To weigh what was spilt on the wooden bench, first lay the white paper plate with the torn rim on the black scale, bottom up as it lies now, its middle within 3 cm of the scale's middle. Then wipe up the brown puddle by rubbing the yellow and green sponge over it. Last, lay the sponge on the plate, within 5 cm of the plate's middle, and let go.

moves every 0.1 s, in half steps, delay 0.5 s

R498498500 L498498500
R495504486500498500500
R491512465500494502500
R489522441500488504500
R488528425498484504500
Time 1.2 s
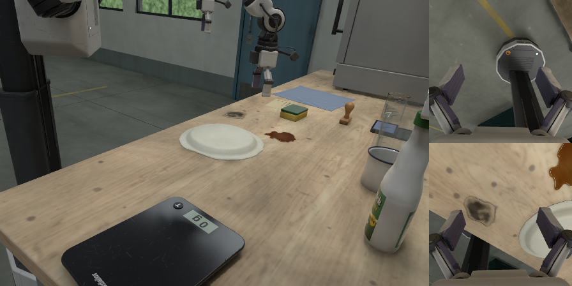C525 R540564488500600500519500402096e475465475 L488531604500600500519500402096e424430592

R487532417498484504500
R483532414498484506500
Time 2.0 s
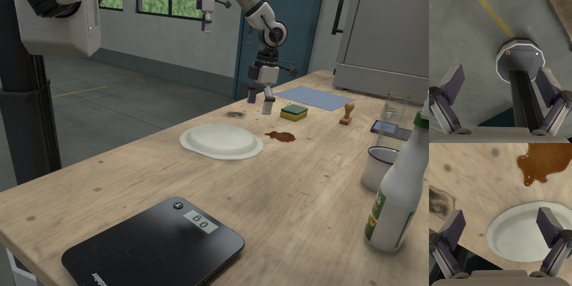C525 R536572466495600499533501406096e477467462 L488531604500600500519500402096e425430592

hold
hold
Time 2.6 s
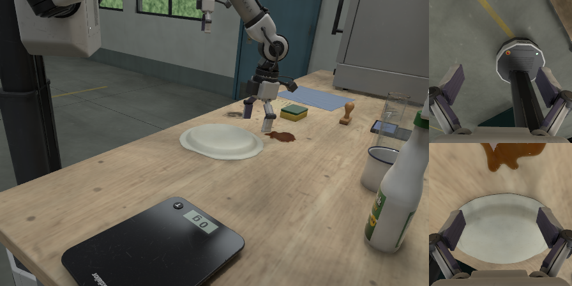C525 R534579451492600497542501409096e478471450 L488531604500600500519500402096e425430592

hold
hold
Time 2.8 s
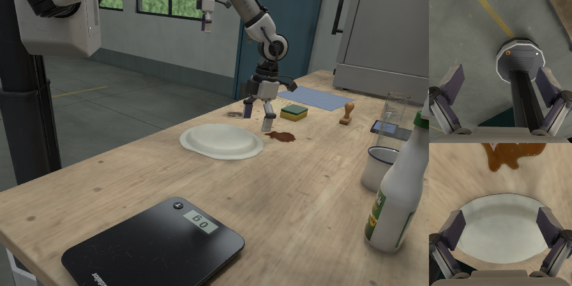C525 R534578451492600497542500409096e478471450 L488531604500600500519500402096e425430592

R496502502
R498522502
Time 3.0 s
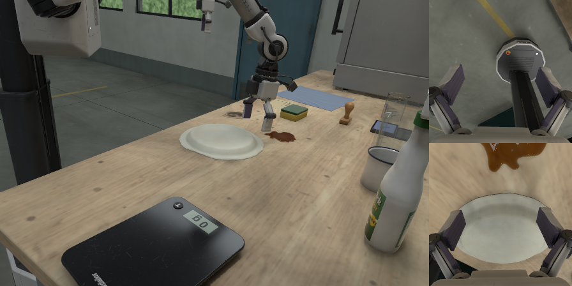C525 R534578451492600497542500409096e478471450 L488531604500600500519500402096e425430592

R496542502
R482540497
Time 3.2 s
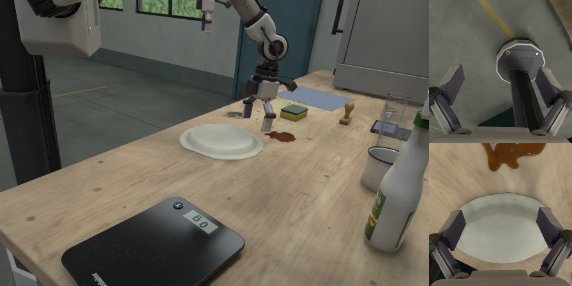C525 R534578451492600497542500409096e478471450 L488531604500600500519500402096e425430592

R467524487500498500500
R452506478
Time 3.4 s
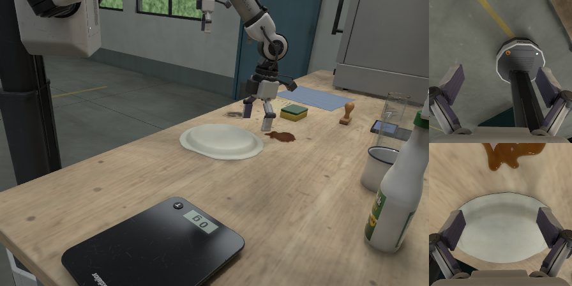C525 R533578451492600497542500409096e478471450 L488531604500600500519500402096e425430592

R444498475500500500500 L494498500
R440498473
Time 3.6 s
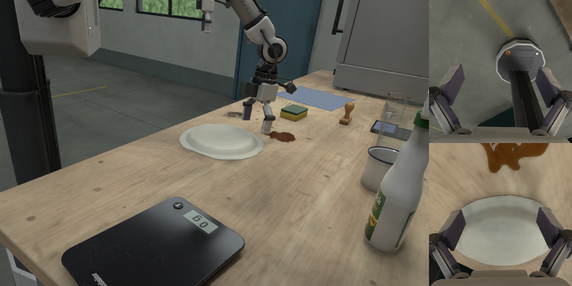C525 R533581451492600497542500409096e479472451 L488531604500600500519500402096e425430592

R442500471
R444500471
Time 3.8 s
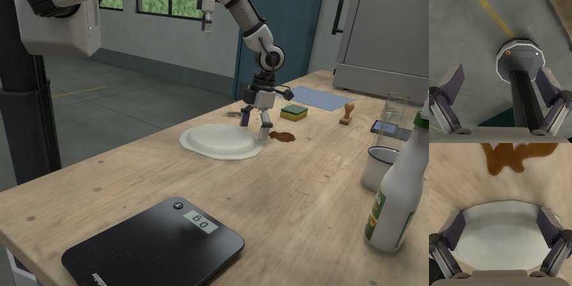C525 R532586451492600497542500409096e480475451 L488532604500600500519500402096e425430592

R442500471
R440500471
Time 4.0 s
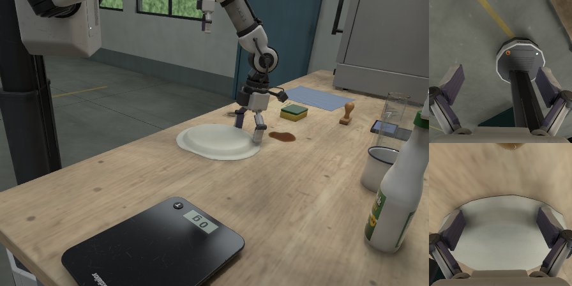C525 R527586448492600496543500410096e479473448 L488531604500600500519500402096e425430592

R440500473
R442500473
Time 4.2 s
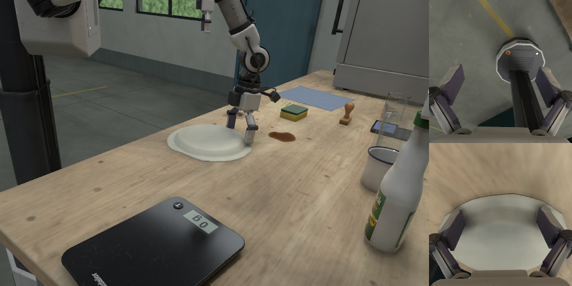C525 R521586446492600497543500410096e477470444 L487531604500600500519500402096e424430592

R442500473
R442500473
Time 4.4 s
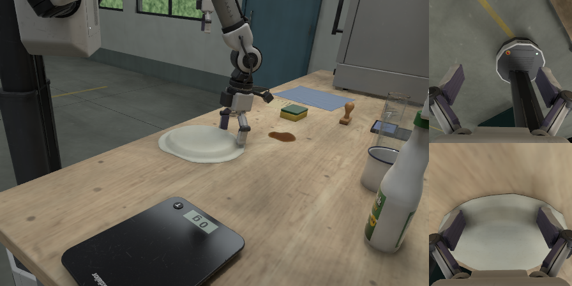C525 R514586442492600497543500410096e474466437 L488532604500600500519500402096e425430592

R440498473
R440498473
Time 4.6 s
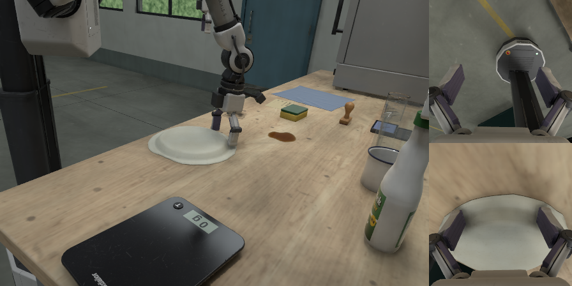C525 R508586439492600497543501410096e472464432 L488531604500600500519500402096e425430592

R442498471
R444500473
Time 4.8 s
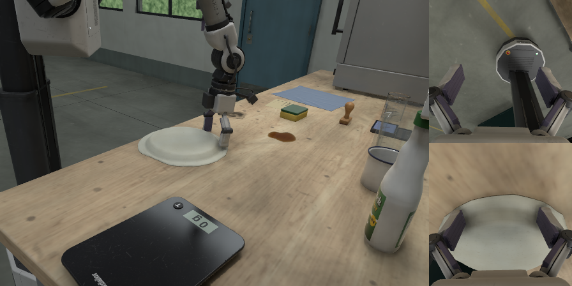C525 R504586437492600497543500410096e470463429 L488531604500600500519500402096e425430592

R450500478
R467500487
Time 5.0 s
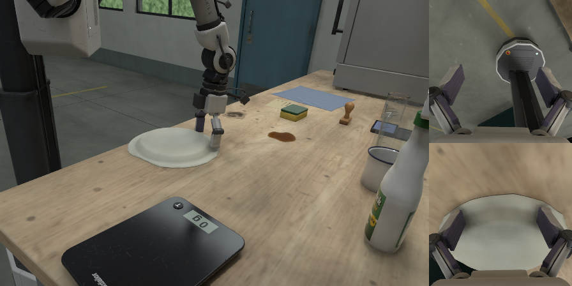C525 R496586434492600497543501410096e466462420 L488532604500600500519500402096e425430592

hold
hold
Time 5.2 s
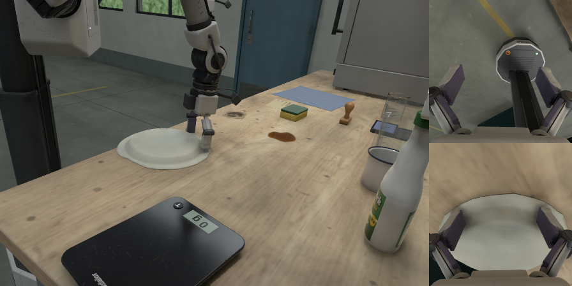C525 R491586431492600497543501410096e462462413 L488531604500600500519500402096e425430592

hold
hold
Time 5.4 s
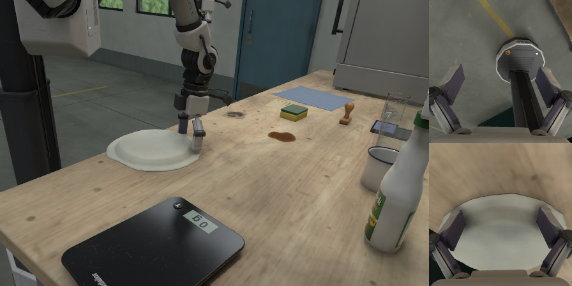C525 R487586429492600497543501410096e459463409 L488531604500600500519500402096e425430592

R500470504498502502500
R501442508496504502500
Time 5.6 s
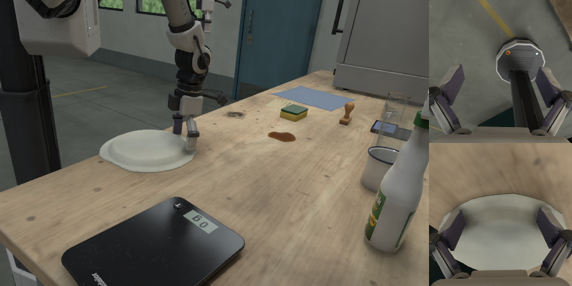C525 R484586428492600497543501410096e456464405 L488531604500600500519500402096e425430592

R495436512490508505500
R483448513483512511500
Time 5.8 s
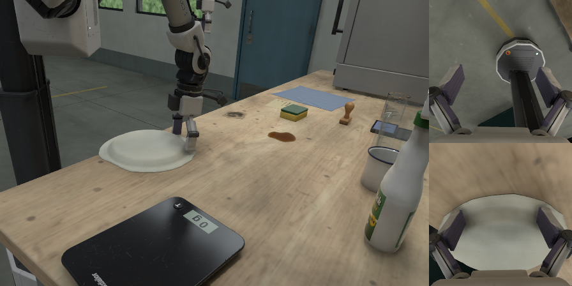C525 R484586428492600496543500410096e457464405 L488532604500600500519500402096e425430592

R473456516477516516500
R468460518472520518500
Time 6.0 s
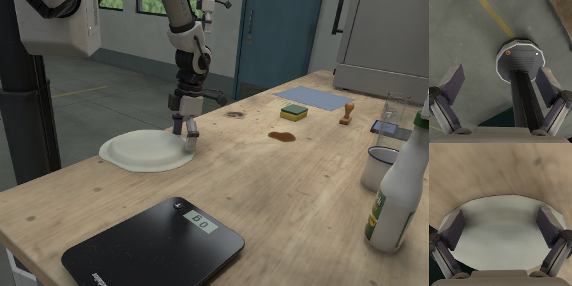C525 R484586428491600496543500410096e457464405 L488532604500600500519500402096e425430592

R467462517471520516500
R467464517471520516500
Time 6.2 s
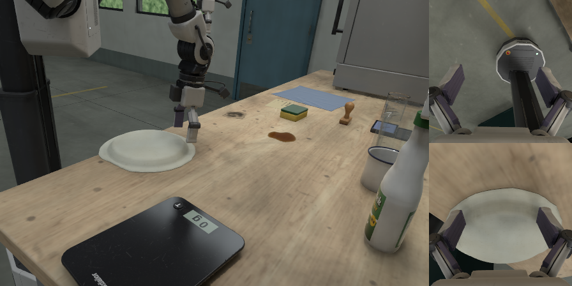C525 R485579428491599495541499409096e455460405 L488531604500600500519500402096e425430592

R465464517469518516500
R464466519469518514500
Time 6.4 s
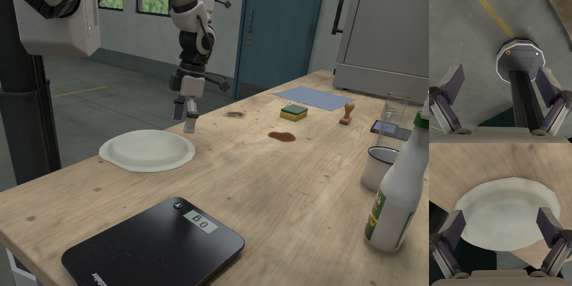C525 R482573430484598486535493407096e456453413 L488531604500600500519500402096e425430592

R466470521467516511500
R470474522467516511500
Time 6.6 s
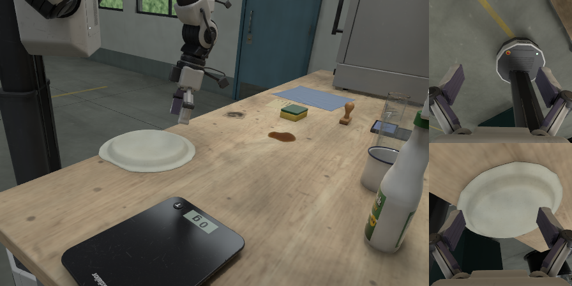C525 R480570432479596480530487406096e457451418 L488532604500600500519500402096e425430592

R470476522467516509500
R470480522465516507500
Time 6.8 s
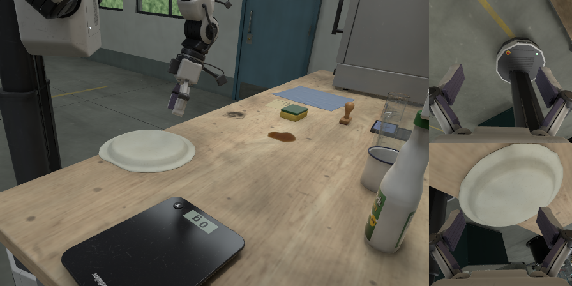C525 R475566434471590469524475406096e460446432 L488531604500600500519500402096e425430592

R470486520465514507500
R472492520465512507500
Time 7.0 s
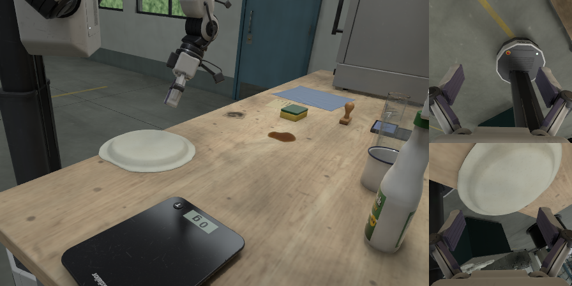C525 R473563435466586463520468407096e461445437 L488531604500600500519500402096e425430592

R474498518463510505500
R474504518464508503500
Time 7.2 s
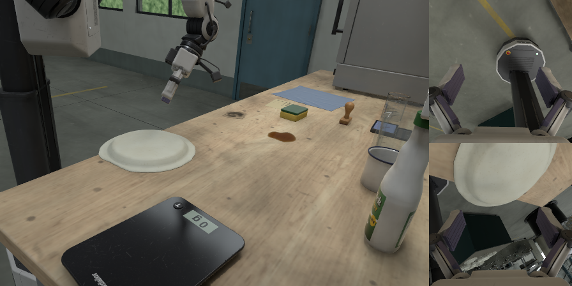C525 R470561438461580455517458411096e463444447 L488531604500600500519500402096e425430592

R474510518464508501500
R474516518462506499500
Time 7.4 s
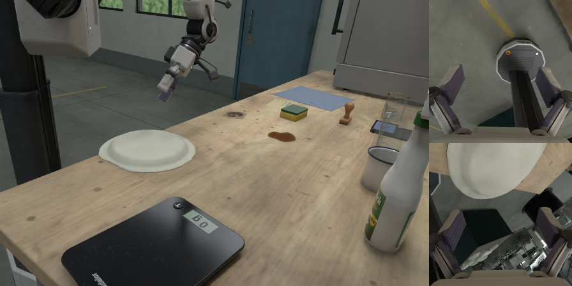C525 R467559440457573447513447416096e464445457 L488531604500600500519500402096e425430592

R473526516462504499500
R473534514462502497500
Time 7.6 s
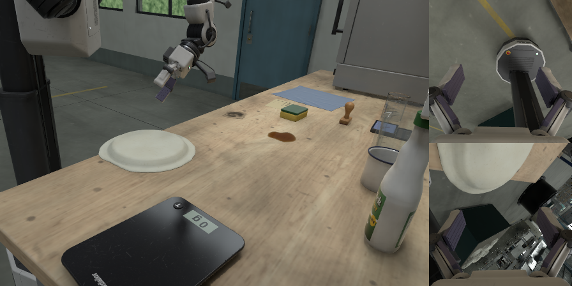C525 R464558443452562438511434426096e466449471 L488531604500600500519500402096e425430592

R473540512462500497500
R473546512464498495500
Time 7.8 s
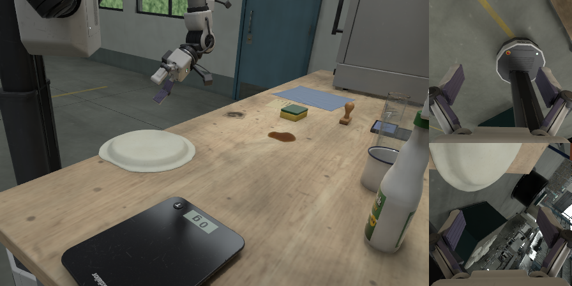C525 R462559445450553432509425435096e468454480 L488532604500600500519500402096e425430592

R471554512464496493500
R469558512464494493500
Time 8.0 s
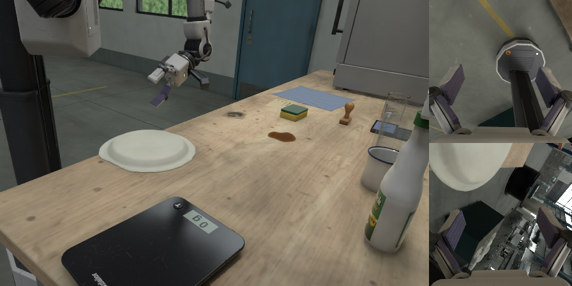C525 R459562447449543425508416446096e470461488 L488531604500600500519500402096e425430592

R465564511464492493500
R463566511467492491500
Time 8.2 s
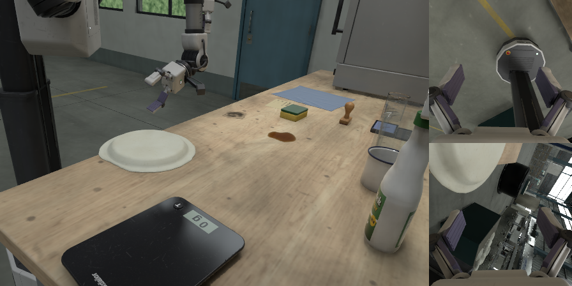C525 R457566448450533420507409458096e471470494 L488532604500600500519500402096e425430592

R469558510473492492500
R475546506479492492500
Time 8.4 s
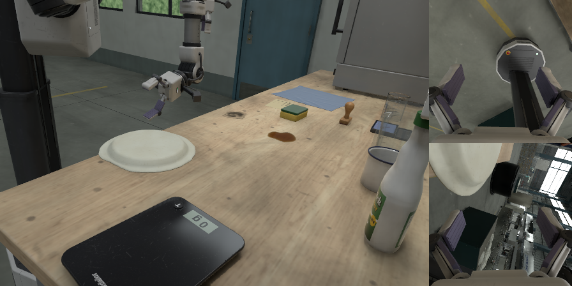C525 R455570449451525417506406468096e472475497 L488532604500600500519500402096e425430592

R486526503
hold
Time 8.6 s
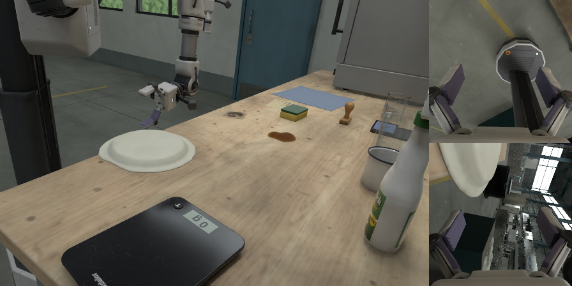C525 R450578451454512412504401484096e473493503 L488532604500600500519500402096e425430592

R498500498
R498498498500500500500
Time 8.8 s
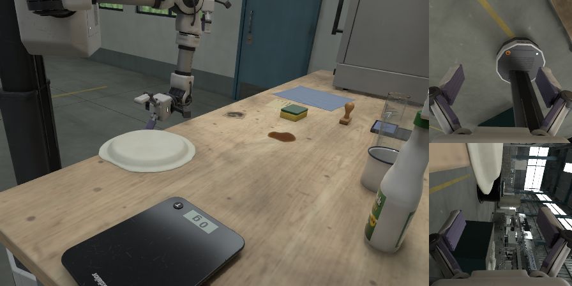C525 R448583452456505410502400493096e473499504 L488532604500600500519500402096e425430592

hold
hold
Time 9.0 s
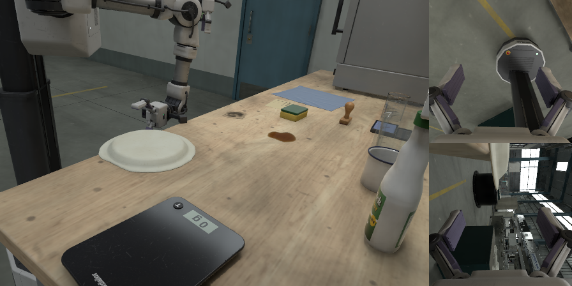C525 R446588453459500409500400500096e472510505 L488532604500600500519500402096e425430592

R502500480502500500460
R507500462502500500460
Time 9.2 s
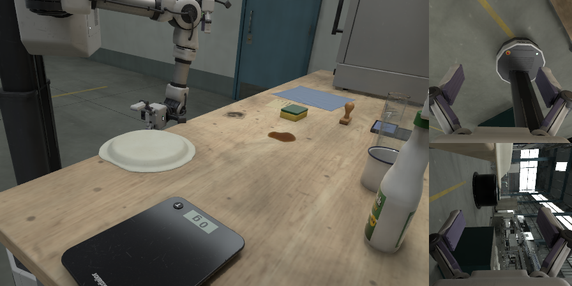C525 R446588453459500409500400500096e472510505 L488531604500600500519500402096e425430592

R510500455500500500460
R509500459500498500469
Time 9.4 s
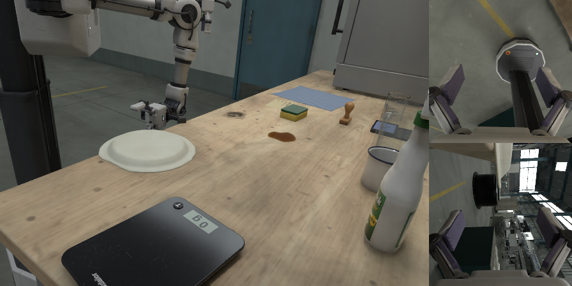C525 R446588453459500409500400500096e472510505 L488532604500600500519500402096e425430592

R504500474
R501498490
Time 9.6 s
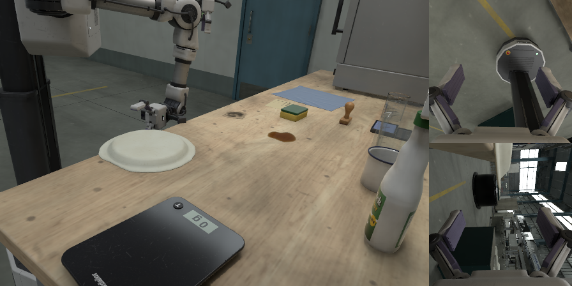C525 R446588452459500409500400500093e473510504 L488532605500600500519500402096e425430592

hold
hold
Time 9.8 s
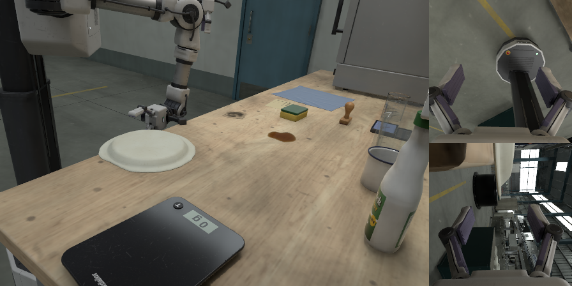C525 R447588448459500409500400500062e474510502 L488532605500600500519500402096e425430592

R498500500
hold
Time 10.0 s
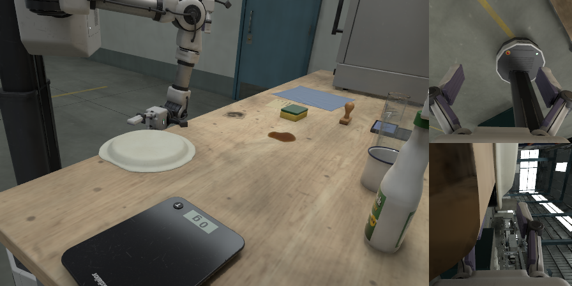C525 R448588444459500409500400500045e476510496 L488532604500600500519500402096e425430592

hold
R498500498
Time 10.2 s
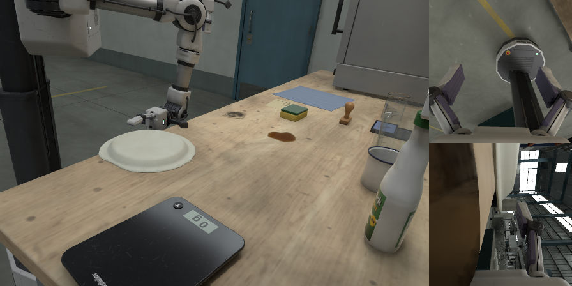C525 R448588443459500409500400500045e476510496 L488531604500600500519500402096e425430592

hold
hold
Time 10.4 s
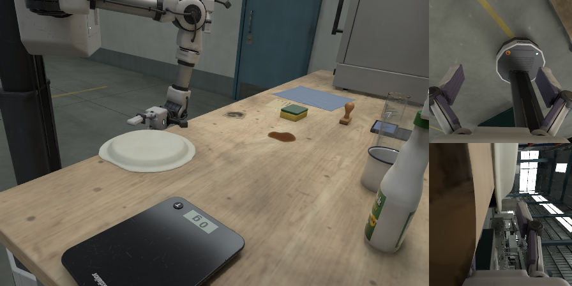C525 R448588444459500409500400500045e476510496 L488532604500600500519500402096e425430592

hold
R498500500500500500460
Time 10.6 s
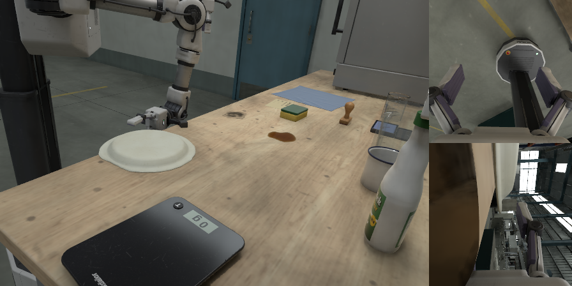C525 R448588444459500409500400500045e476510496 L488532604500600500519500402096e425430592

R498500500500500500460
R498500498500500500460
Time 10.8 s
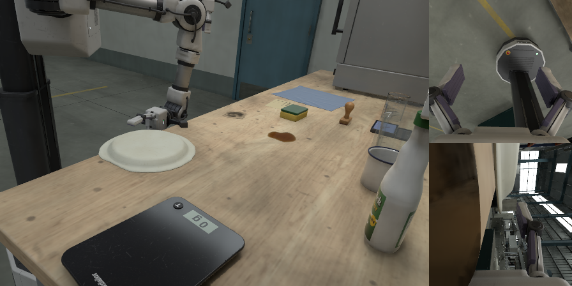C525 R448588443459500409500400500045e476510496 L488532604500600500519500402096e425430592

R498500498500500500475
hold
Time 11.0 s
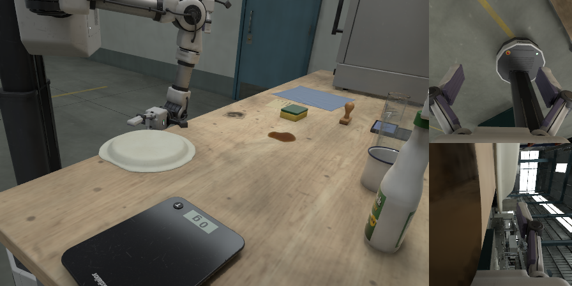C525 R448588443459500409500400500045e476510496 L488532604500600500519500402096e425430592

hold
hold
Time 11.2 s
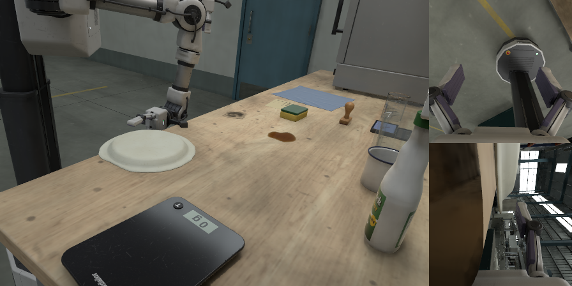C525 R448588443459500409500400500035e476510496 L488532604500600500519500402096e425430592

hold
R498474498
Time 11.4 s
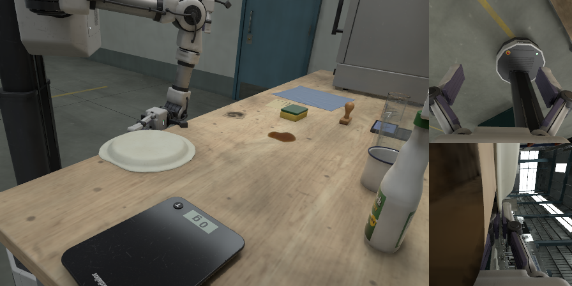C525 R448588443459500409500400500002e476510496 L488531604500600500519500402096e425430592

R498448496
R501434486
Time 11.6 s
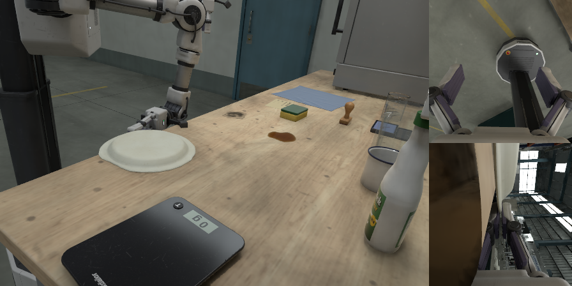C525 R448588443459500409500400501002e476510496 L488532604500600500519500402096e425430592

R506436470500502500500
R515454443
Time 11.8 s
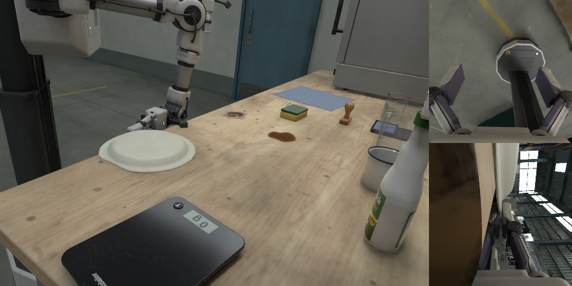C525 R448588443459499409500400501002e476510496 L488532604500600500519500402096e425430592

R522474422502502498500
R528484406502502498500
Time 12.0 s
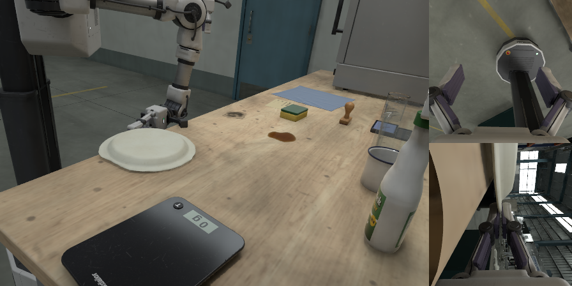C525 R448585443460500409500400500002e476508496 L488532604500600500519500402096e425430592

R528486400502502498500
R526488398502500498500
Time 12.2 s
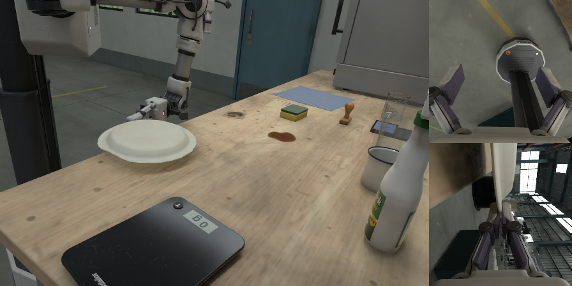C525 R449576440459501409500400499002e477498495 L488532605500600500519500402096e425430592

R526492398502500498500
R528494400
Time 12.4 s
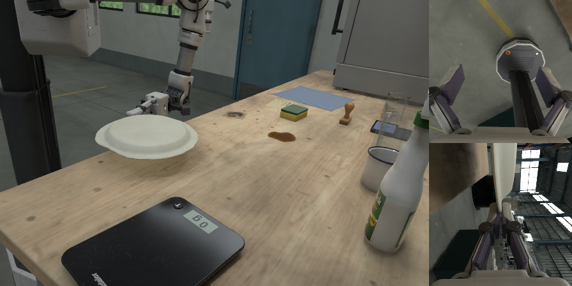C525 R450574435458501409500400499002e479496491 L487532605500600500519500402096e425430592

R530496400502500498500
R530498400
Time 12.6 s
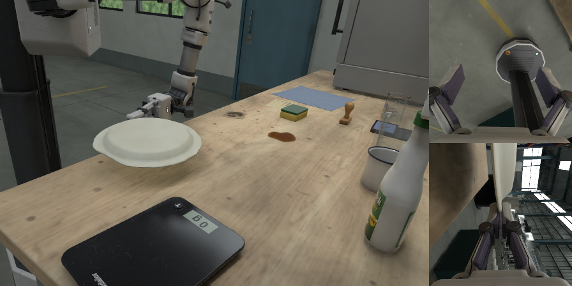C525 R453572425456503410499400497002e482493478 L488532604500600500519500402096e425430592

R528500400502500498500
R528502400
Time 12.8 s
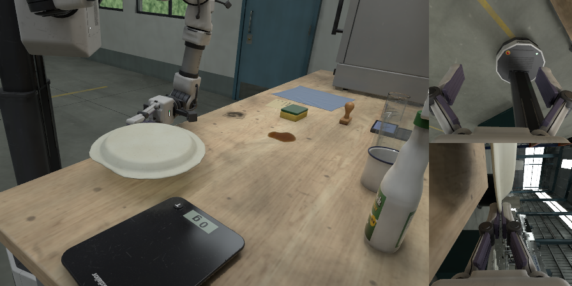C525 R456571414456504410499400496002e483491464 L488531604500600500519500402096e425430592

R528504400500500498500
R530506400502500498500
